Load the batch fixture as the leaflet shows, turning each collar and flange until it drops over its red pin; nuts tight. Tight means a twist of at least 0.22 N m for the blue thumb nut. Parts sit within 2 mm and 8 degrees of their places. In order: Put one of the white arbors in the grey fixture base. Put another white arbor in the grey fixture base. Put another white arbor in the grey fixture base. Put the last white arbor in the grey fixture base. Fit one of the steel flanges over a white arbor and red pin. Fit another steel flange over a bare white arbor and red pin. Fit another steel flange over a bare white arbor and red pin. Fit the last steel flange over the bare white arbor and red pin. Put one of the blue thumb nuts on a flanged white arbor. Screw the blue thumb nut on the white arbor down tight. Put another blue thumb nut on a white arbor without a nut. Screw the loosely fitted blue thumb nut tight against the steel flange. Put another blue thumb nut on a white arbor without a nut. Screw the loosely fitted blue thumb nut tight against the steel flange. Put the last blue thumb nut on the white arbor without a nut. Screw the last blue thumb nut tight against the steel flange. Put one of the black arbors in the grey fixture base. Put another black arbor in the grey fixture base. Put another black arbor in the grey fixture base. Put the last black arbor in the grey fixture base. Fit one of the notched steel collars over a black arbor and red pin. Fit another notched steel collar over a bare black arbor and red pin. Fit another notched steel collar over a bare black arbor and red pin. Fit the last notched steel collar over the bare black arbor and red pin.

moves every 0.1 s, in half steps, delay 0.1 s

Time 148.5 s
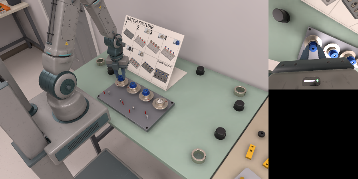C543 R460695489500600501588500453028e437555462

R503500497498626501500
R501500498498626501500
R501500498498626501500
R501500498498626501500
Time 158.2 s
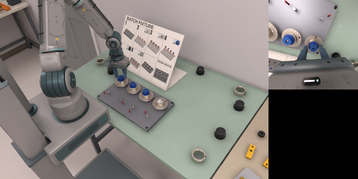C543 R460695489500600500400500504041e417560478

R502500499500376500500
R500498500501378502500
R500500500501378502500
R500500500502378501500
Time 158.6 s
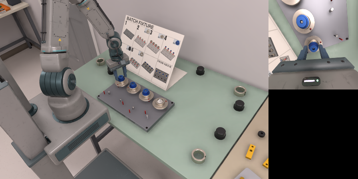C543 R460695489500600500427500432041e425558473

R500500500502376499500
R500498500502376499500
R499500498500378500500
R501500498501378502500
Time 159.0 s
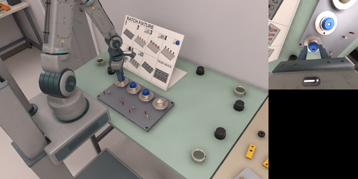C543 R460695489500600500508500400041e432556467

R500500500501378502500
R500500500502378499500
R500500500502378499500e522498481
R500500500502378499500
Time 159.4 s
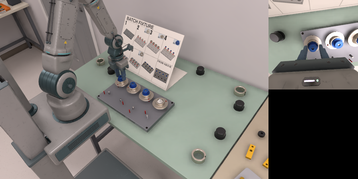C543 R460695489500600500589500454041e438556463

R500500500500378500500
R499500498500376500500
R500500500501376502500
R500500500501378502500
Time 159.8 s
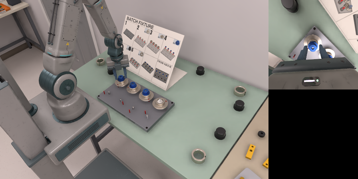C543 R460695489500600500595500530041e443556458

R502500499502378499500
R499500498502378499500
R499500498502378499500
R500500500500378500500
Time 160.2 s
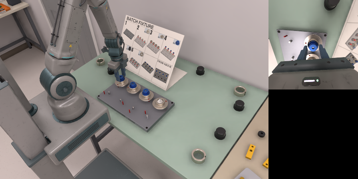C543 R460695488500600500525500597041e450557453

R500500500501378502500
R500500500502378501500
R502500499502404499460
R500500500500452500500
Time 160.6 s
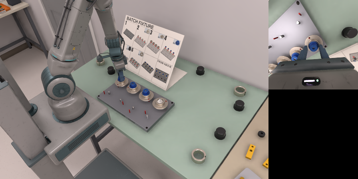C543 R460696488500600500451499587041e457559448

R501500502500488500500
hold
R501500498500528500500
R501500498498576501500
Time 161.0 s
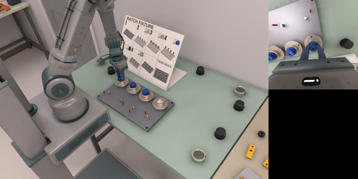C543 R460696489500600501442499581028e457559448

R501500498498612501500
R501500498498624501500e459488531
R501500498498626501500
R501500498498626499500
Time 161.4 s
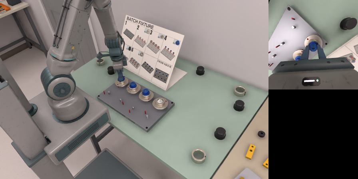C543 R460696489499600501515499599028e450557453

R501500498496626501500
R502500499496624501500
R502500499496624501500
R502500499496624501500
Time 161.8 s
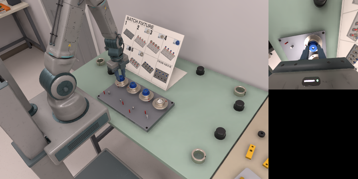C543 R460696489500600501587500549028e443556458

R502500499498622501500
R502500499498622501500
R502500499498624501500
R502500501498624501500
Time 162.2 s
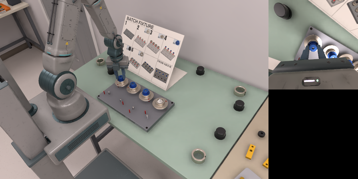C543 R460696489500600501593500462028e437556463

R504500501498624501500
R504500501498624501500
R504500501498624501500
R504500499498624499500
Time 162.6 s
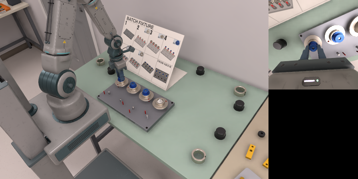C543 R459696489499600501528501404028e432556467

R504500499498624499500
R504500499498624499500
R504500499496622499500
R504500499496622499500
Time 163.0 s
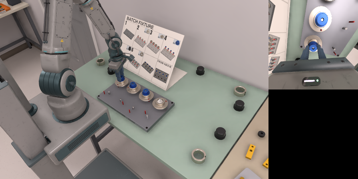C543 R459696489499600501434500425028e425558472

R504500499496624501500
R504500499498624501500
R503500497498624501500
R503500497496624501500e451524537
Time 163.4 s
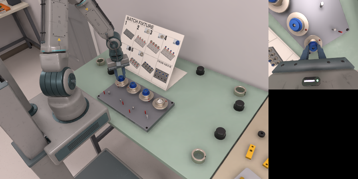C543 R460696489500600501400500494028e417560478

R503500497496624501500
R501500498496622501500
R502500499498596499500
R502500499498548499500
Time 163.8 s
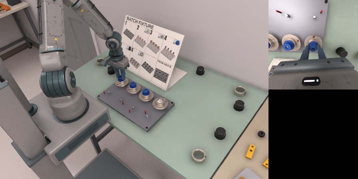C543 R460696489499600501432499573028e409565485

hold
R502500499500502500500
hold
hold
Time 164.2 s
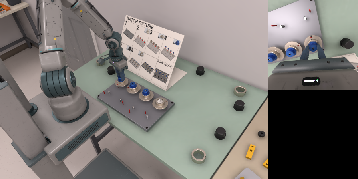C543 R460696489499600501442499581028e408566485

R502500499500498500513
hold
hold
hold
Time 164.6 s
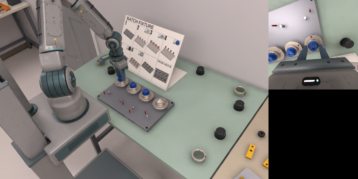C543 R460696489499600501442499581041e408566485

R498500499500474500500
R499502498500428500500
R500502500502392499500
R500500500502380499500
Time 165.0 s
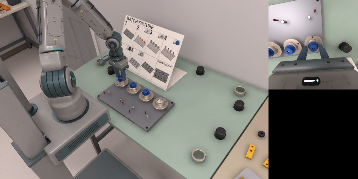C543 R460696489499600500418499557041e413563482

R500498500502378499500
R500498500500378500500
R500500500500380500500
R500500500502380501500
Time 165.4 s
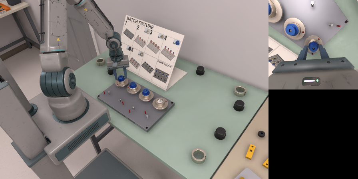C543 R460696489500600500404500472041e420560476

R499500498502380501500
R501500498502380499500
R500500500500380500500
R500500500500380500500
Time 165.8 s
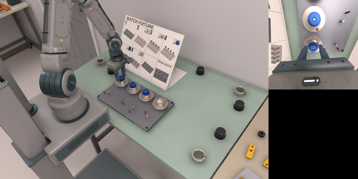C543 R460696489500600500470500405041e428557471

R500500500501380502500
R499500498502380501500
R500500500502380499500
R500500500502380499500
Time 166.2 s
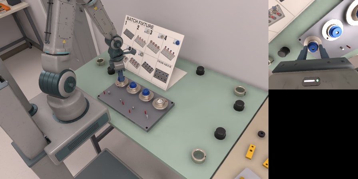C543 R460696489500600501545501411041e435556466

R500498500500380500500
R502498499500380500500
R500500500500380500500
R500500500502380501500
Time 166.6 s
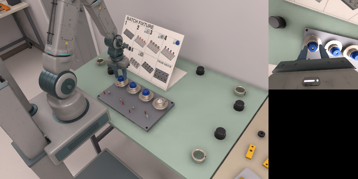C543 R460696489500600500599500489041e440556461

R500500500502380501500
R501500498502380499500
R499500498500380500500e521502486
R500500500500380500500
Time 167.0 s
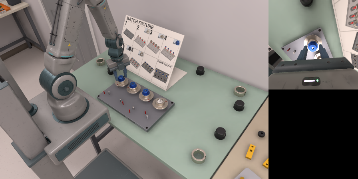C543 R460696488500600501579500561041e446556457

R500500500502380499500
R499500498502380499500
R499500498500380500500
R501500502500380500500
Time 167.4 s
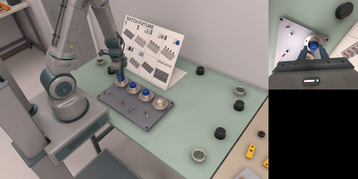C543 R460696488500600500492500600041e452557452

R502500501502380501500
R502500499502380501500
R499500498502380499500
R498500501500380500500
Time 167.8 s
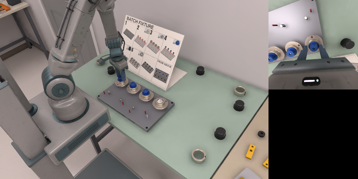C543 R460696488500600500425499566041e460560446

R500500500500406500500
R502500499500454500500
R500500500500488500500
hold
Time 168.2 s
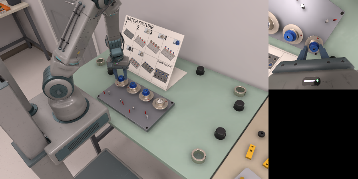C543 R460696488500600500402500518041e464562443

hold
R499500498500500500460
hold
R504500499500502500500
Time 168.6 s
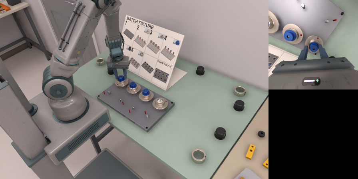C543 R459696489500600500402500518028e464562443

hold
R504500499500528500500
R504500499500574500500
R504500499500608500500
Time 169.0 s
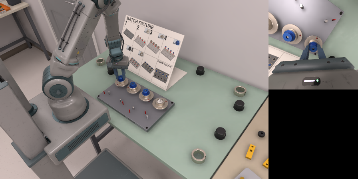C543 R459696489500600500405500531028e462561445

R504500499498622501500
R504500499498624501500
R504500499498624499500
R504500499498624499500
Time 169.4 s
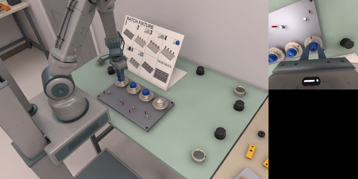C543 R459696489499600501462499592028e455558450

R504500499498624499500
R504500499498624499500
R503500497496624499500
R503500497496624501500
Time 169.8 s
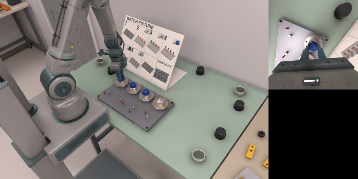C543 R459696489500600501557499582028e448557455

R503500497496624501500
R503500497496624501500e465498529
R503500497496624501500
R503500497496624501500
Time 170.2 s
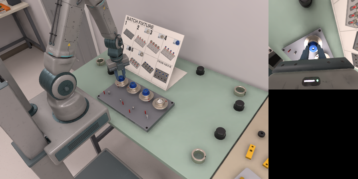C543 R460696489500600501598500519028e441556461

R503500497498624501500
R501500498498624501500
R501500498498624501500
R501500498498624501500
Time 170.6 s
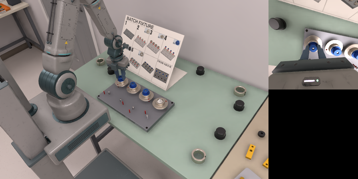C543 R460696489500600501577500436028e435556465

R501500498498622501500
R501500498498622501500
R501500498498622501500
R502500499498622501500
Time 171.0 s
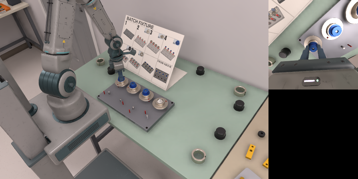C543 R460696489500600501498501400028e430557469

R502500499496622501500
R502502499496622501500
R502504499498622501500
R502506499498622501500
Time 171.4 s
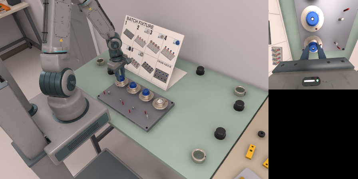C543 R460696489500600501421500439028e423559475

R502506499496622501500
R502508501496622501500
R501510502498624499500
R502510501498612499500
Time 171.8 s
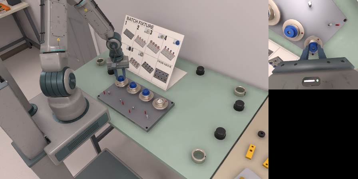C543 R460696489499600500402499521029e415563481

R502510499498592501500e470526532
R502510499500568500500
R502508499500546500500
R499508498498530501500
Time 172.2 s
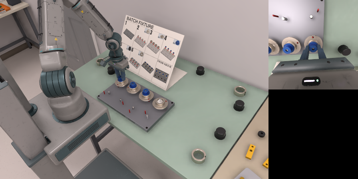C543 R460697489500600501431500572028e410566486

R499508498499522502500
R499508496501516502500
hold
hold
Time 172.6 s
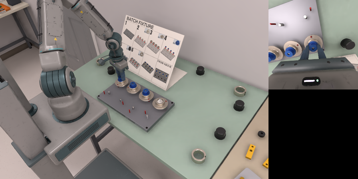C543 R460697489501600501441500581028e409567486

R497508497499502502513
hold
hold
hold
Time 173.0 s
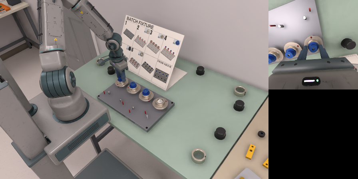C543 R460698489500600500442500581041e409567487

R499496498
R499478498
R501454502500498500505
R501424516502488499500
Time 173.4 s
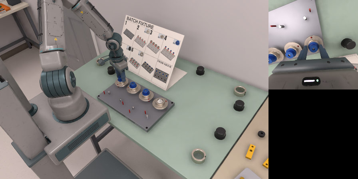C543 R460695489500600500442500581043e407565484

R502406535502478499509
R502402558501466498500
R503408574501458498510
R503410582503452497500
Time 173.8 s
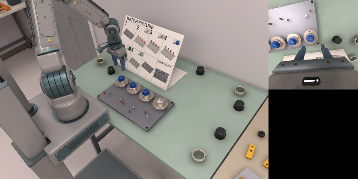C543 R460676498501600502428499569065e399557473

R504410584503452497509
R503412582504452499500
R502416579504454499504
R504432563504462499500
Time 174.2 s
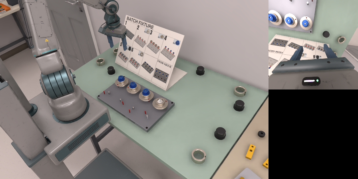C543 R461657515501600504409500541078e398554468

R503452545502474499500
R500476523500486500500
hold
hold
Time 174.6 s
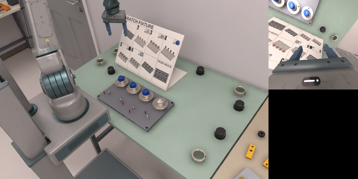C543 R462648523501600505403500525078e399554468

R500500500
B501500500
B510500500
B525500500
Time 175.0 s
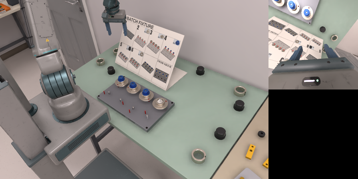C543 R463648524502600506403500525078e400554469

B539500500
B545500499
B541500499
B527500500
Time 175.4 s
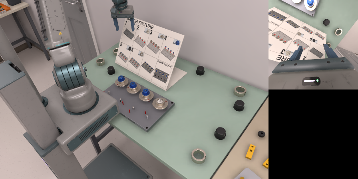C543 R475648536501600505403500525078e412554481

hold
hold
hold
hold
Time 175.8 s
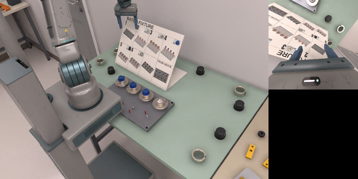C543 R476648537501600505403500525078e413554483

hold
hold
R514484511502486499500
R532468530502468499500
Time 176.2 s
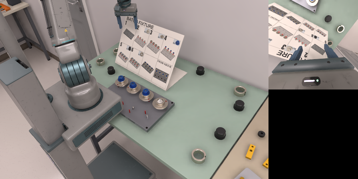C543 R478646539501600506402500518078e414554483

R552452556504448501500
R564448577506434500500
R570454590507426502500
R567470593507424502500
